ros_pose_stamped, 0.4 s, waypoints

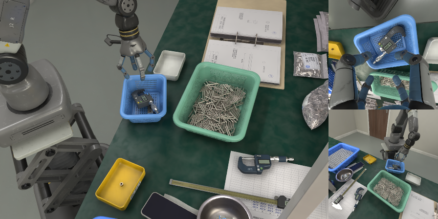R 368 -91 164, -4 -25 -97, 100 -8 -2, 65, tips 0 -39 123, 39 0 123, 0 39 123, -39 0 123. Camera 149 -791 863, 24 58 -78, 88 -47 -7
pose: {position: {x: 0.3684, y: -0.0909, z: 0.1640}, orientation: {x: 0.728, y: 0.673, z: -0.102, w: 0.080}}
gripper: {position: 0.0645}
thumb: {thumb_x: 0.0000, thumb_y: -0.0394, thumb_z: 0.1232}
index: {index_x: 0.0388, index_y: 0.0000, index_z: 0.1232}
middle: {middle_x: 0.0000, middle_y: 0.0385, middle_z: 0.1227}
ring: {ring_x: -0.0386, ring_y: 0.0000, ring_z: 0.1231}

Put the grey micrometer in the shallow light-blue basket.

pose: {position: {x: 0.3687, y: -0.0910, z: 0.1676}, orientation: {x: 0.728, y: 0.673, z: -0.100, w: 0.077}}
gripper: {position: 0.0647}
thumb: {thumb_x: 0.0000, thumb_y: -0.0395, thumb_z: 0.1232}
index: {index_x: 0.0386, index_y: 0.0000, index_z: 0.1233}
middle: {middle_x: 0.0000, middle_y: 0.0380, middle_z: 0.1227}
ring: {ring_x: -0.0381, ring_y: 0.0000, ring_z: 0.1229}
